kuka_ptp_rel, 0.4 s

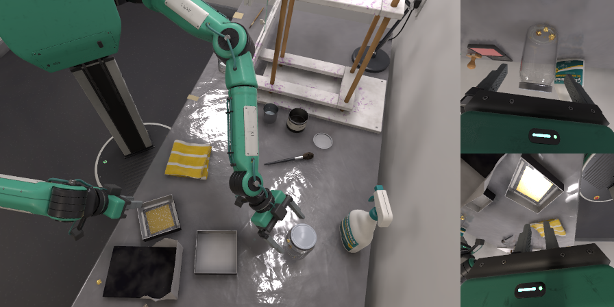R joints 67 25 -74 82 -87 73 102, 626 -7 154, -13 51 -85, -79 -57 -22, 24. L joints 85 25 -121 52 48 -44 -89, 888 369 111, 66 37 -65, -48 88 1, 110. Torso joints 765. Camera 1034 119 948, -47 21 -86, 43 90 -1

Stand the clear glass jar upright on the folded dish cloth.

R: PTP_REL {A1 0.01, A2 0.01, A3 -0.01, A4 0.11, A5 -0.04, A6 -0.02, A7 0.09}
L: PTP_REL {A1 -6.10, A2 -5.92, A3 2.47, A4 -17.79, A5 7.30, A6 7.45, A7 -11.35}
